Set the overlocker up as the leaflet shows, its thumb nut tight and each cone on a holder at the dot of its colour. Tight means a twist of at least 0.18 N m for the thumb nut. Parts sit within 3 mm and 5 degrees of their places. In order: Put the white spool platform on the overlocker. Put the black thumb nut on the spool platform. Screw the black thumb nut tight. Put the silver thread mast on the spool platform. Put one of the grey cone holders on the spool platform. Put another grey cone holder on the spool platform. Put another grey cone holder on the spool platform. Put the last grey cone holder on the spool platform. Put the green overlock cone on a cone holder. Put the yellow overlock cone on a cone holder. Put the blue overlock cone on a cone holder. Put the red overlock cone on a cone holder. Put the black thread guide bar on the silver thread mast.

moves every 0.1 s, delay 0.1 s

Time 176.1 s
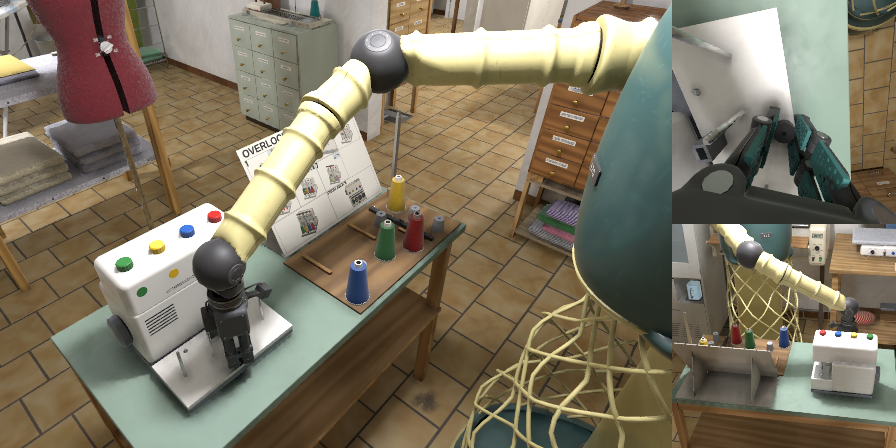C537 R450683394500600500524500403023e520568473

R500500500500551500500
R500500500500551500490e499493496
R500500500500551500500
R500500500500552500500e499494496
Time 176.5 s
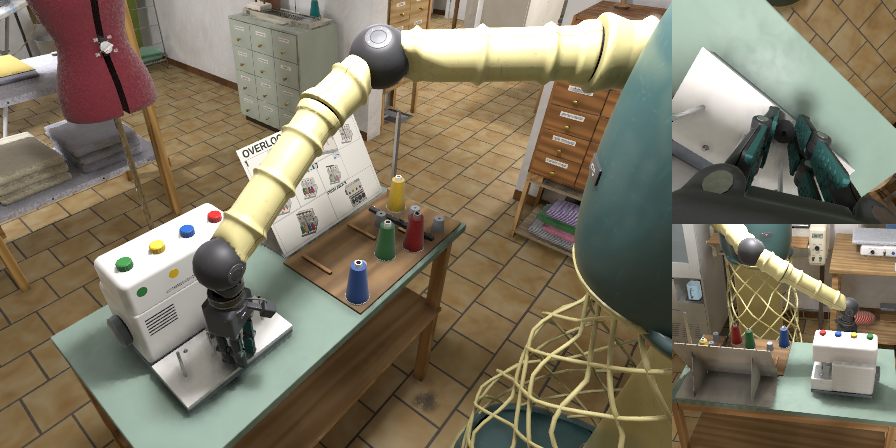C537 R450683394500600500450500414023e519565472

R500500500500552500500
R500500500500552500500e499493495
R500500500501551500500
R500500500500552499500e498492492
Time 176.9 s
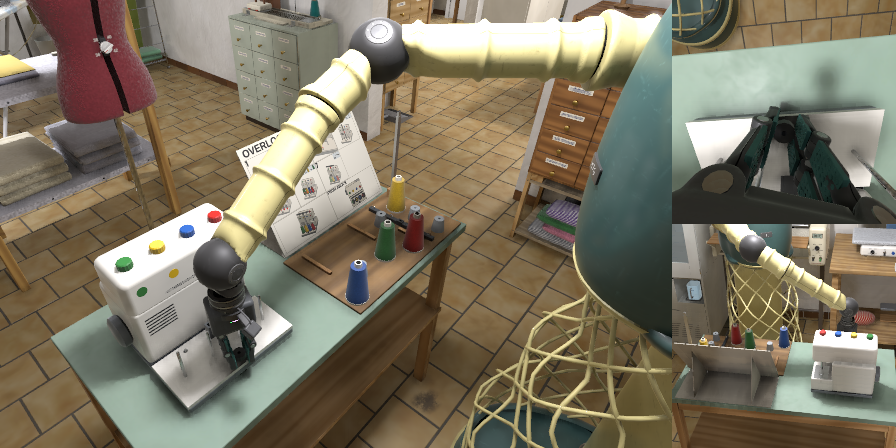C537 R450683394500600500404500474023e519561469

R500500500500551499500e498492493
R500500500501551500500e499493492
R500500500501552500500
R500500500500553499500
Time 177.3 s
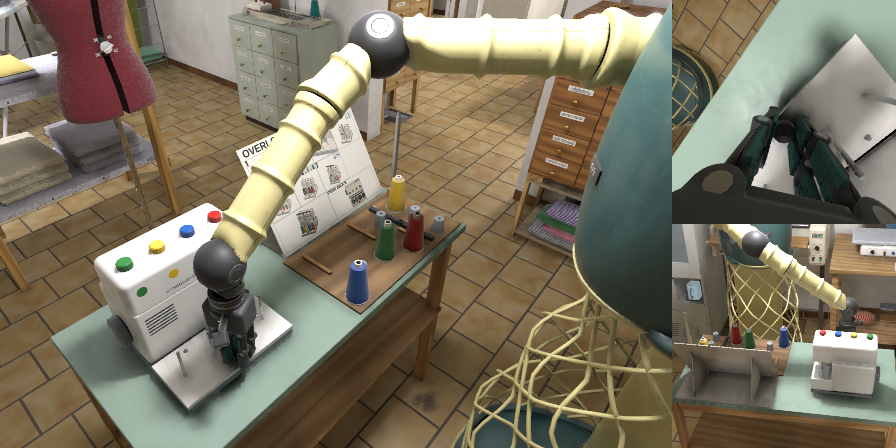C537 R450683394500600500413500549023e518557466

R500500500500554499500e499490489
R500500500500554500500
R500500500500554500500e500488489
R500500500500555499500
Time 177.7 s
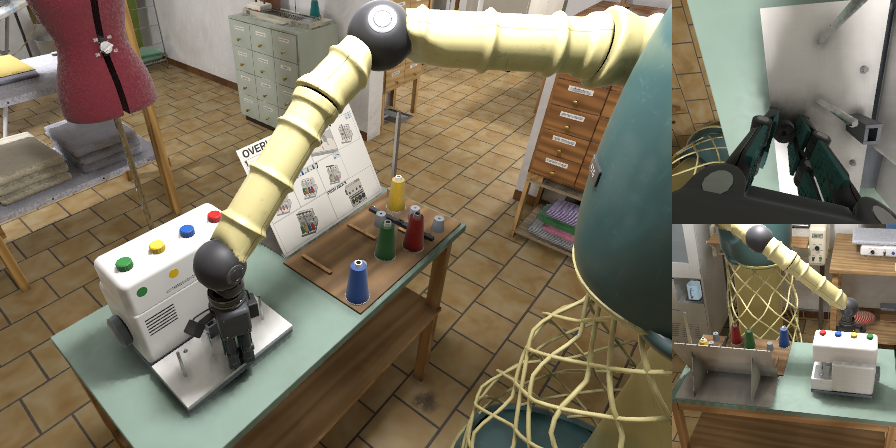C537 R450683394500600499475501597023e518552461

R500500500500554499500e500489487
R500500500500554500500
R500500500501554500500e501488484
R500500500501554500500
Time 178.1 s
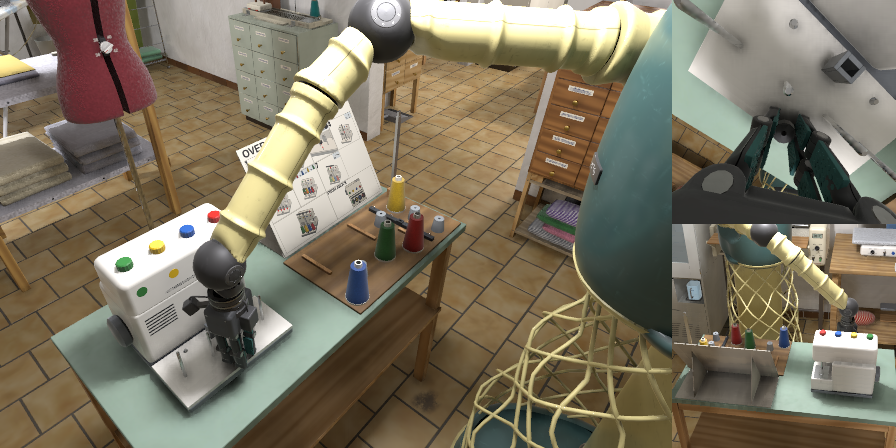C537 R450683394500600500553500585023e518547455

R500500500500554500500
R500500500500554500500e502487480
R500500500501554500500
R500500500500554499500e502490477
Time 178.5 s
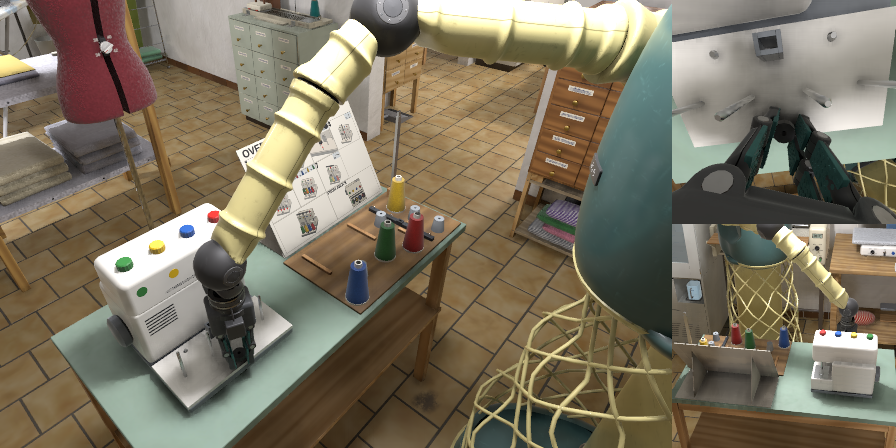C537 R450683394500600500598500519023e519542446

R500500500500544499500e502493484
R500500500501522500500
R500500500501506500500
hold
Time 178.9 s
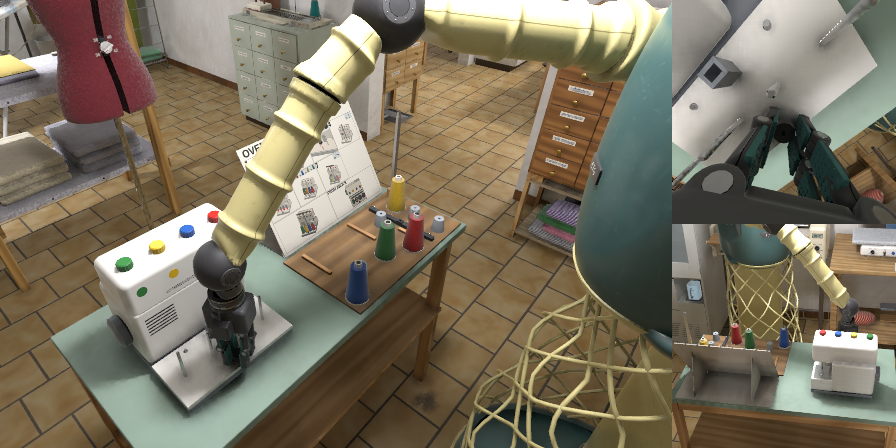C537 R450683394500600500598500479023e520539441

hold
R500500500500497500514e499503506
R500500500500491500510e498507514
R500500501500473500500e497511521
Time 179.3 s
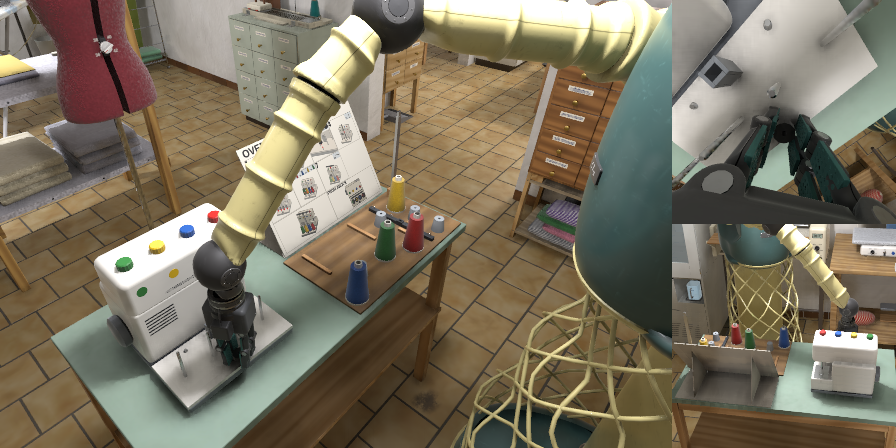C537 R450683394500600500599500485035e519541444

R500500501500455500500
R500500500500447500500e498513521
R500500499500446500500
R501500500500446500500e499513520
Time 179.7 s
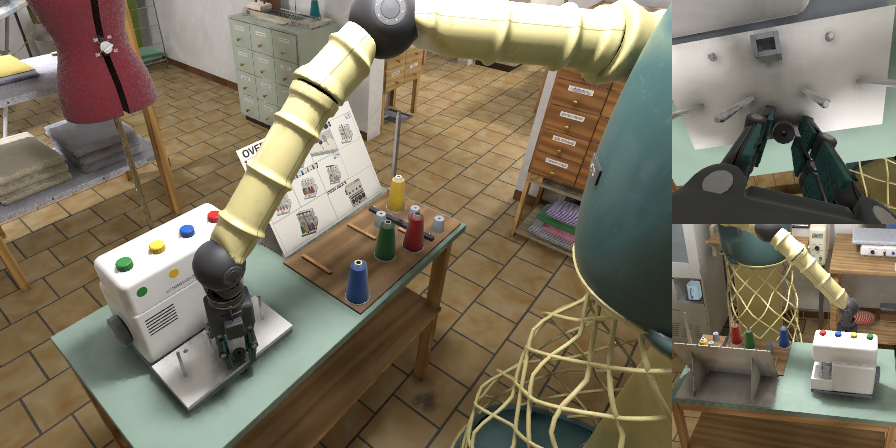C537 R450684394500600500584500554033e518546453

R500499500500446500500
R500500500500446500500e499516518
R500500498499446500500
R500501499499446500500
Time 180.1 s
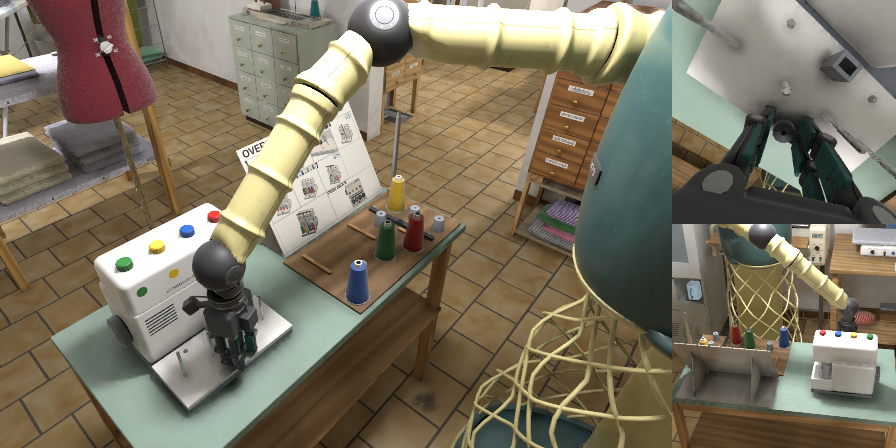C537 R450683394500600500518500598033e518552461

R500500500500446500500e500512511
R500500500500446501500
R500500500500446500500e501513512
R500500500500449500500
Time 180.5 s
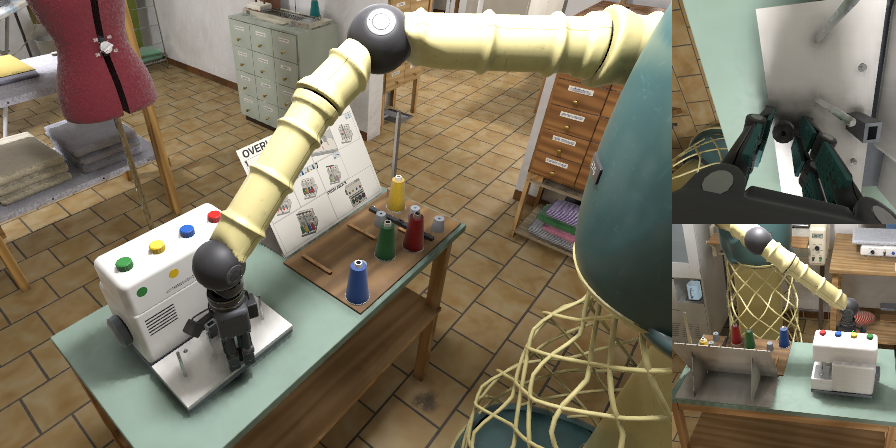C537 R450683394500600500441500581033e518557465

R500500501500452500500
R501500500500452500500
R501500499500450500500
R500499500499449500500
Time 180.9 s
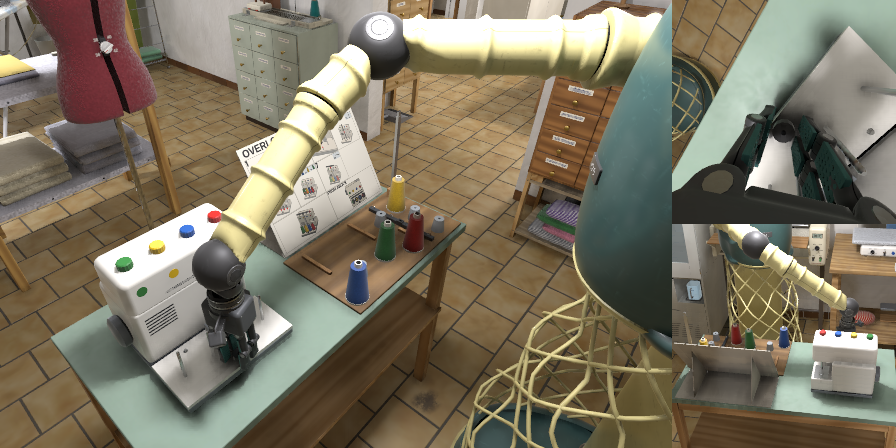C537 R450683394501600500402501520033e519560468

R500499500499448500500
R500500501500448501500
R501501500500448501500e501511508
R501500499500449500500
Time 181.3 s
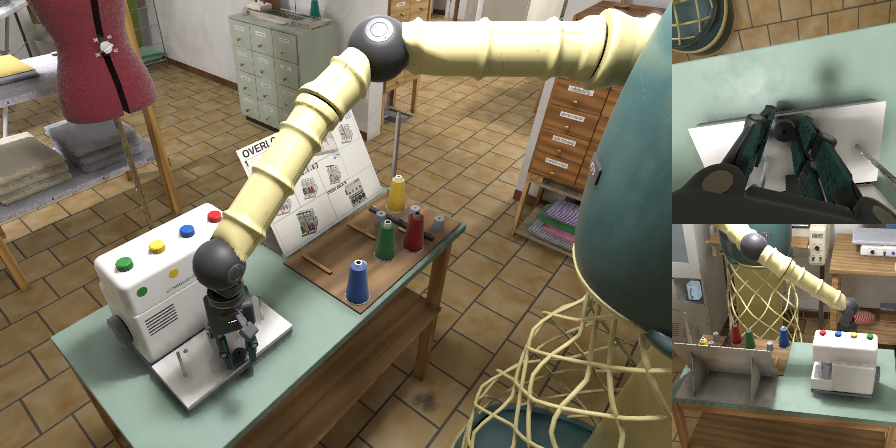C537 R450683394500600500416500446033e519562470

R500501500500449500500e501511506
R499499499500448500500
R501501500500448500500e501509505
R500500499500449500500
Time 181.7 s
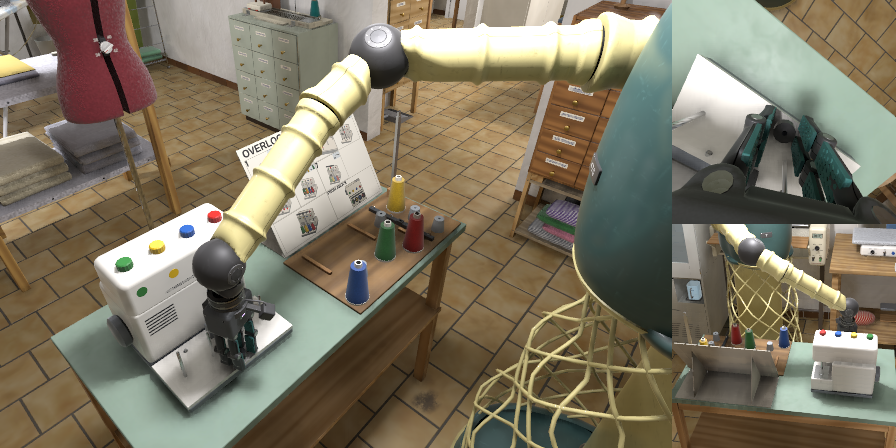C537 R450683394500600500478500402033e519566472

R500500500500449500500e502508506
R499499500500454500483
R500500500499475500500
R500500500500501500500
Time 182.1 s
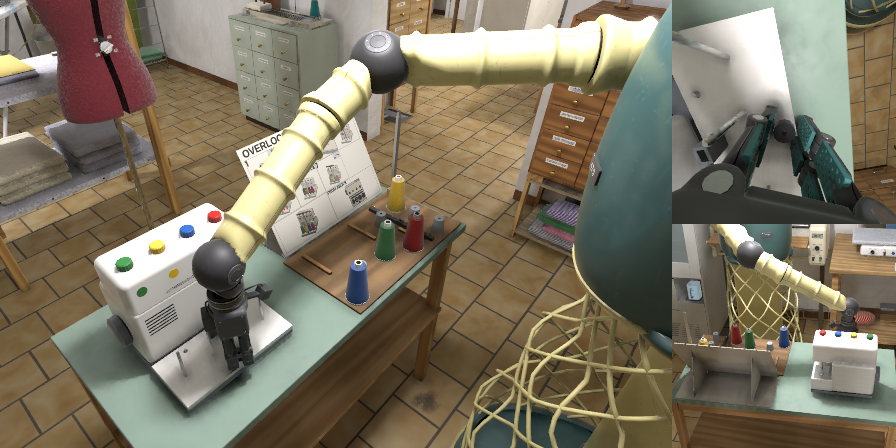C537 R450683394500600500538500407023e520568474

R500501500500526500500e500498499
R500501500500543500500
R499501500500551500500e500495498
R499501500500552500490
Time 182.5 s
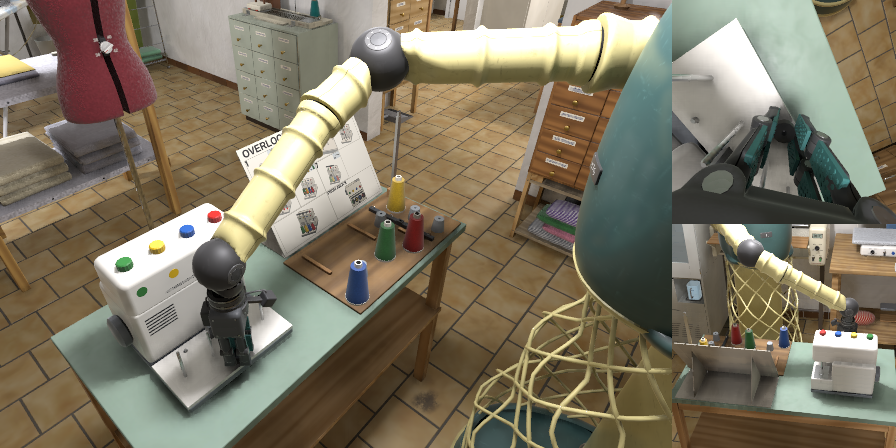C537 R450683394500600500484500401023e520567473

R499500500500552500500e499493496
R499500500501551500500
R500500500501552500500e499494495
R500500500500551500500
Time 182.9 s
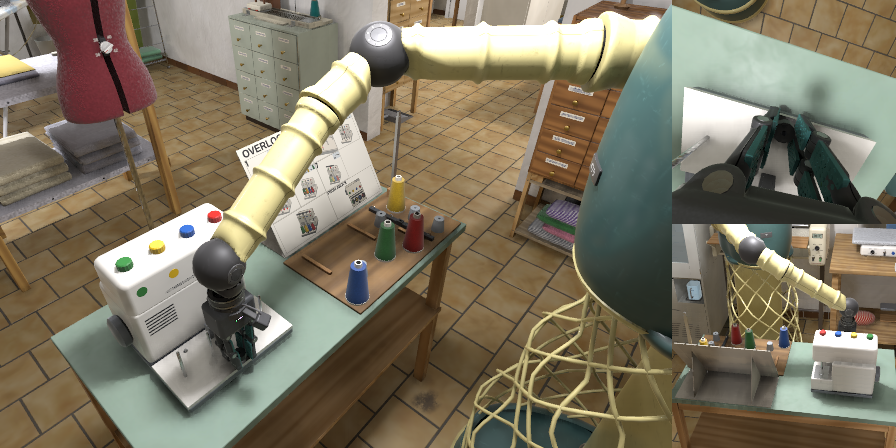C537 R450683394500600500419500441023e519564471

R500500500500551500500
R500501500501552500500e499493492
R500501500501552500500
R500500500500552499500
